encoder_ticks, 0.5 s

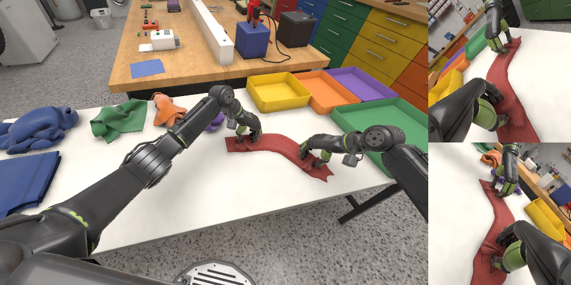R joints 42 47 -40 88 76 -66 -28, 530 -242 20, 0 1 -100, 63 78 0, 28, tips 15 26 124, 21 68 125, 4 68 125, -12 69 122, -27 71 110. L joints 55 3 -38 57 58 -75 -44, 584 -18 22, 0 0 -100, -29 96 0, 28, tips 15 -25 124, 21 -69 125, 4 -68 125, -13 -69 122, -28 -71 109. Torso joints 382. Base. Head 11 49. Camera 100 14 547, 64 13 -76, 20 -98 0
2528,2579,1593,3055,2910,1302,1726,28,15,26,124,21,68,125,4,68,125,-12,69,122,-27,71,110,2676,2081,1616,2698,2707,1192,1553,28,15,-25,124,21,-69,125,4,-68,125,-13,-69,122,-28,-71,109,382,0,0,2048,2178,2606

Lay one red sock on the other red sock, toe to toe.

2524,2581,1593,3056,2910,1305,1725,33,15,23,124,21,71,125,4,71,125,-12,72,122,-27,74,110,2673,2082,1616,2696,2707,1194,1550,35,15,-21,124,21,-72,125,4,-72,125,-13,-73,122,-28,-75,109,382,0,0,2048,2178,2606
